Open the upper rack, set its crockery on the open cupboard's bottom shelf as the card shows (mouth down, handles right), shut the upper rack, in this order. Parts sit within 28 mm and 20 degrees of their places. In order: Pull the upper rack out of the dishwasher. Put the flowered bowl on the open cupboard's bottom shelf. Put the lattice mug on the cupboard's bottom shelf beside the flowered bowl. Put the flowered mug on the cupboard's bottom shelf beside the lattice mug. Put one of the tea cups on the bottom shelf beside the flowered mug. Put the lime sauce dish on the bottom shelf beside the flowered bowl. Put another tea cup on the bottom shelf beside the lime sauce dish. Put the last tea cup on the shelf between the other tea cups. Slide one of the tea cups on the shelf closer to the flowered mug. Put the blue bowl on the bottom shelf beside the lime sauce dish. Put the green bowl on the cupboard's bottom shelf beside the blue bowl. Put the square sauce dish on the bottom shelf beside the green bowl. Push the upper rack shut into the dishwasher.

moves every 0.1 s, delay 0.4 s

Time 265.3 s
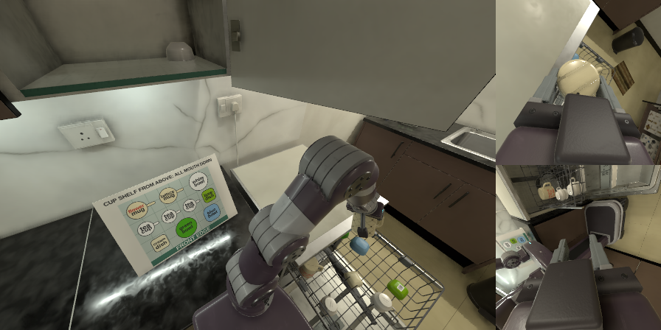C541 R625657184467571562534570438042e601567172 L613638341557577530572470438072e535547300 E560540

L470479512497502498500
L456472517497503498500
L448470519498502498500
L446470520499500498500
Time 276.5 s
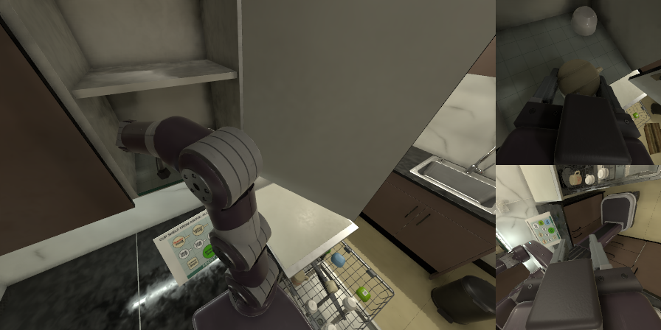C541 R625657184467571562534570438042e602567172 L441587376509565576599499489072e491538291 E560540

L480497537
L481497537
L483497533
L485498528
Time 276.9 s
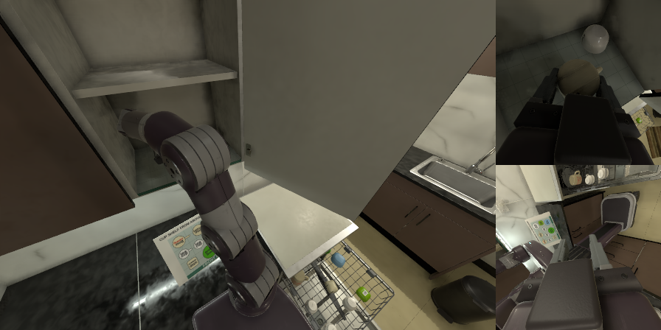C541 R625657184467571562534570438042e602567172 L432588393509565576599499489072e479543303 E560540

L488498523
L490498520
L491499517
L492501515
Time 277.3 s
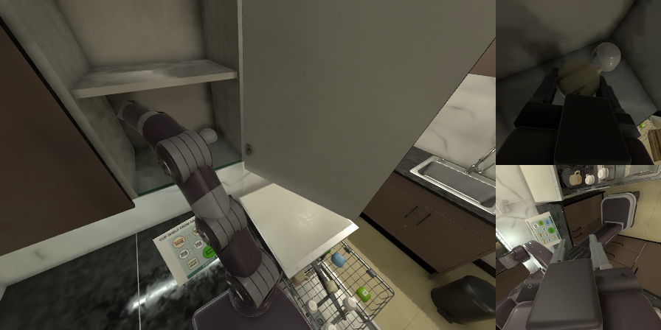C541 R625657184467571562534570438042e602567172 L423588408509565576599499489072e468553315 E560540

L495502510
L498502505
L500501501
hold
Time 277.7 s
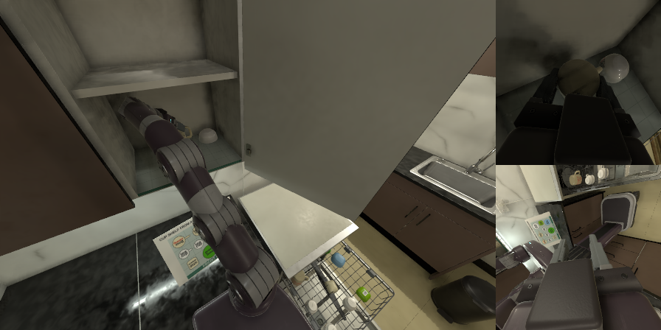C541 R625657184467571562534570438042e602567172 L418589417509564576599499489072e461562324 E560540

hold
hold
hold
hold
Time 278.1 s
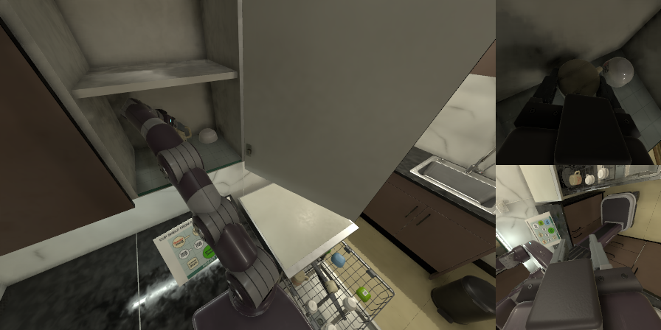C541 R625657184467571562535570438042e602567172 L417590419509564576599499489072e459566327 E560540

L501498499
L502497498
hold
L502498498
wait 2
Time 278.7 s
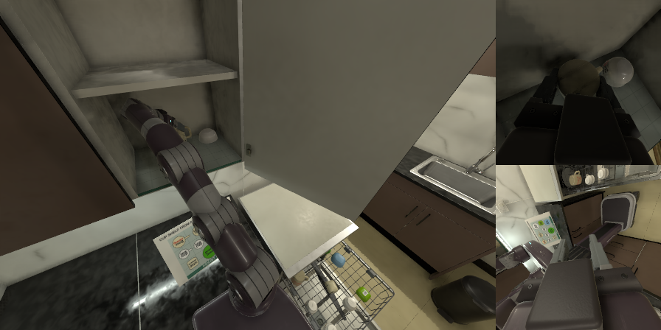C541 R625657184467571562535570438042e602567172 L417590419509564576599500489072e459566327 E560540

L501499499
L500501499499500501500
L500503499
L501504499
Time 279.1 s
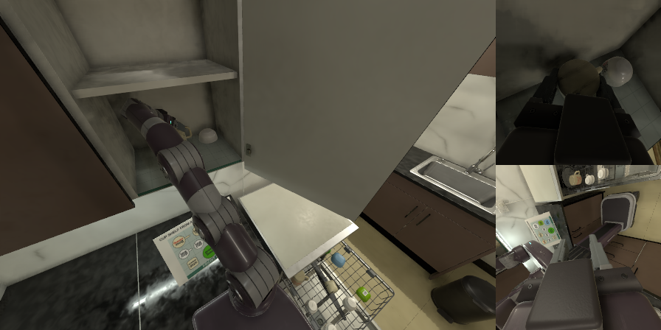C541 R625657184467571562535570438042e602567172 L418590419509564576599500489072e460566326 E560540

L501504498
L501504498
L501498499
hold
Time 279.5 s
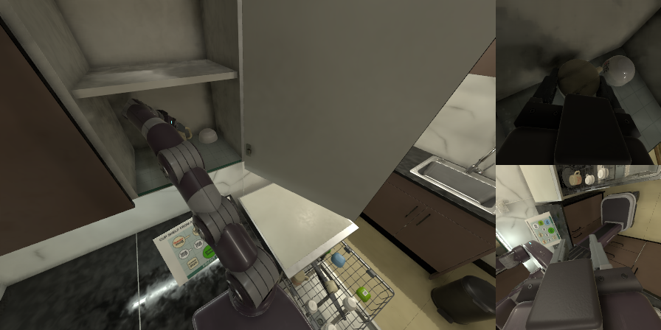C541 R625657184467571562535570438042e602567172 L418591419508565576599500489072e460566326 E560540

hold
hold
hold
hold
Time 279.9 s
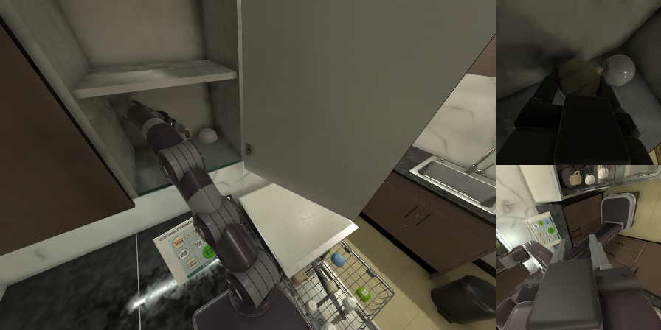C541 R625657185467571562534570438042e602567172 L418591419508565576599500489072e460565327 E560540

L500499498500500500516
hold
hold
hold
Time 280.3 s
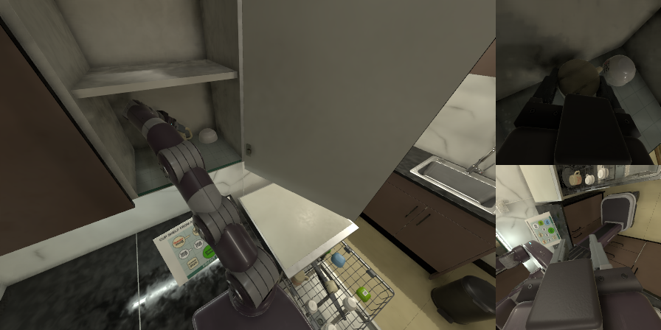C541 R625657184467571562535570438042e602567172 L418592419508565576599500489072e460565326 E560540

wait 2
L501499499
L500497494
L500495488501500499500
L500494483
L499493479
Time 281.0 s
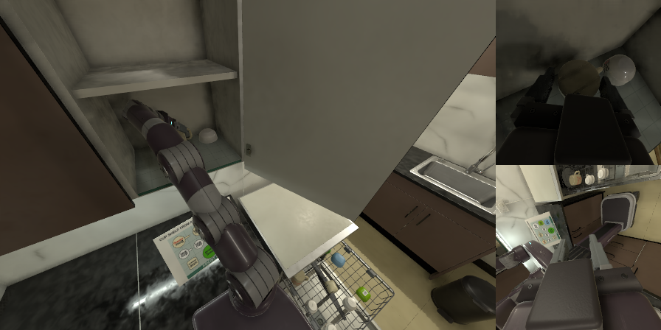C541 R625657184467571562535570438042e602567172 L417592419508565576599500489088e460565326 E560540

L499492477
L502493475
L508495471
L514497466
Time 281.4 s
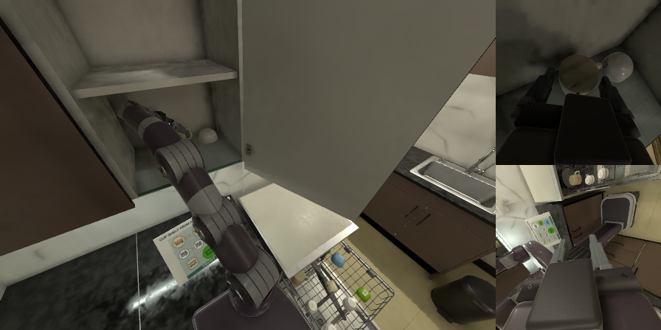C541 R625657184467571562535570438042e602567172 L417590414509564576599500489088e461562323 E560540

L520498461
L524498457499501500500
L525498456
L524500457
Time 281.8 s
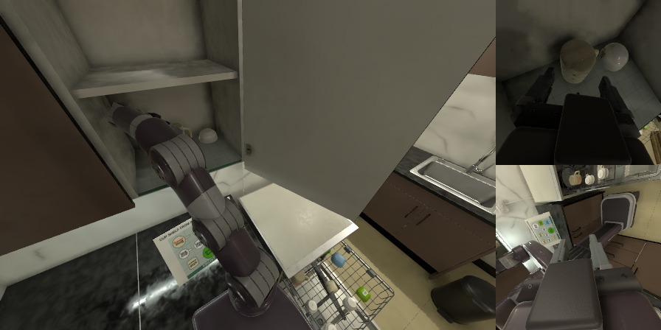C541 R625657184467571562535570438042e602567172 L418588403508564577599500489088e465554314 E560540

L524500458
L524500458
L524500459499500500500
L525500461499498500500
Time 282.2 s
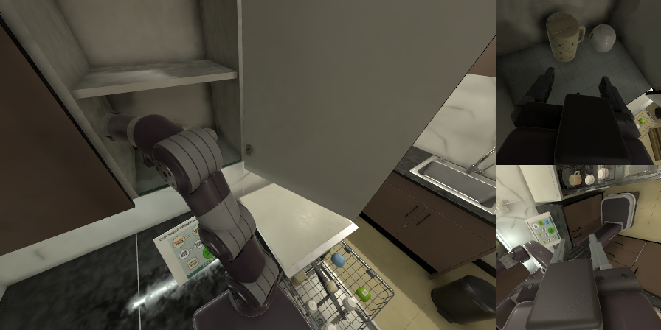C541 R625657185467571562535570438042e601567172 L427587385508563577599500489088e477543301 E560540

L529500466499493499500
L531500474498488499500
L529500483498484500500
L524500491499485500500
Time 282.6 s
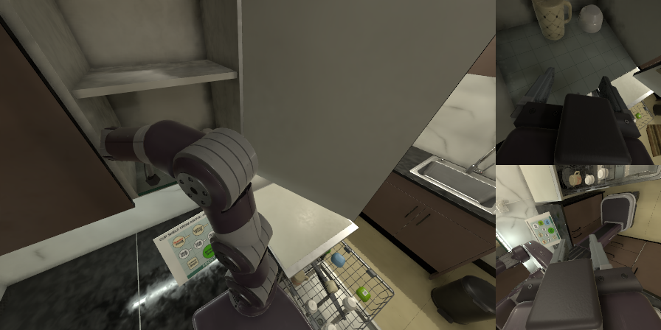C541 R625657185467571562535570438042e602567172 L438587366508563577599501490088e492538289 E560540

L513500497499492499500
L502500500499498499500
hold
hold
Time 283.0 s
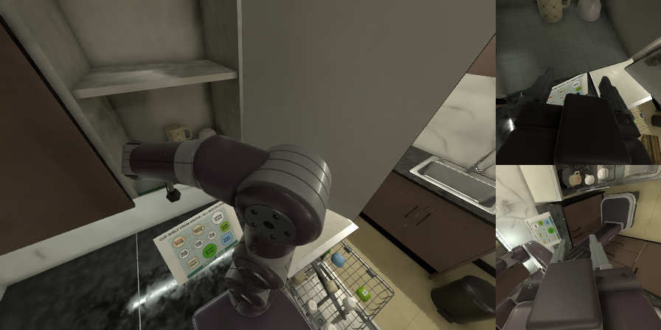C541 R625657185467571562535570438042e601567172 L450587354494563577600500508088e512538278 E560540

hold
hold
L501501501
L500501502
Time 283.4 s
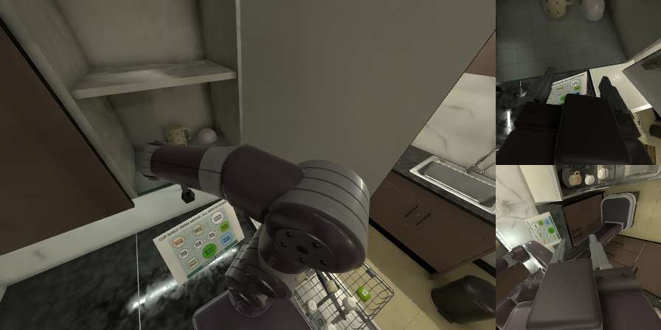C541 R625657185467571562534570438042e601567172 L453587353489564576599500515088e517539274 E560540

hold
hold
hold
hold
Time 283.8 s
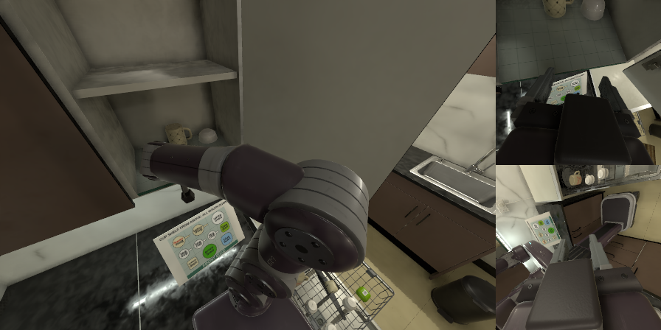C541 R625657185467571562534570438042e601567172 L454587353489564576599500515088e517539274 E560540

R500501501 L500502501
R500505501e500505500 L500505501e500505500
R499510501e499511500 L499510501e500512500
R499514501e499516500 L499515501e500517500
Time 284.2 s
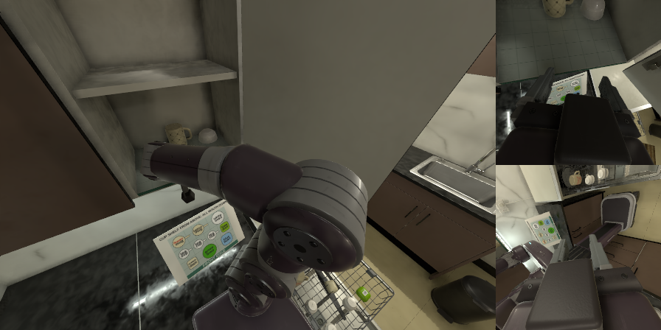C541 R625657185467571562534570438042e601567172 L453588354489564576599500515088e517539274 E560540

R499519500e500520500 L499520501e500519500
R500523500e502522499 L499524501e500520500
R500524501e502523499 L499525501e499521500
R499522501e501522500 L500523501e500521500
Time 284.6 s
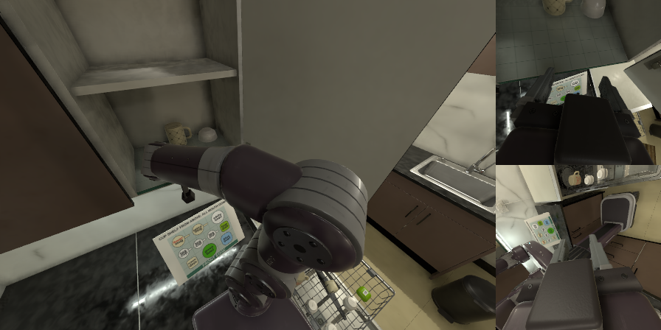C541 R625658185467571562534570438042e601567172 L453588354489564576599500515088e517539274 E560540

R499521501e500521500 L500522501e500521499
R499520501e500521500 L499520501e500521500
R499519501e500521500 L499520501e500520500
R500520500e500520500 L499521501e500520500
